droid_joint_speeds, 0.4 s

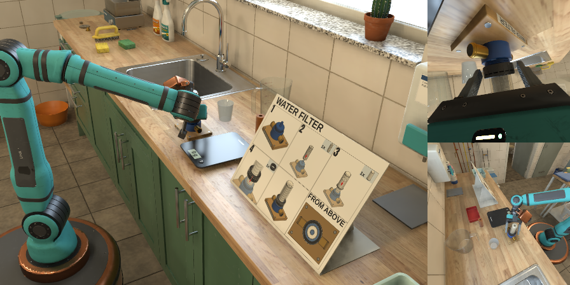R joints 33 -5 114 58 77 -105, 610 -137 61, 48 67 -57, -81 58 -1, 76. Base. Camera -83 -1381 771, 46 73 -50, 85 -53 0

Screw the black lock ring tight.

[-0.03, 0.20, -0.21, -0.19, 0.52, -0.35, 0.31, 0.000, 0.000, 0.000]
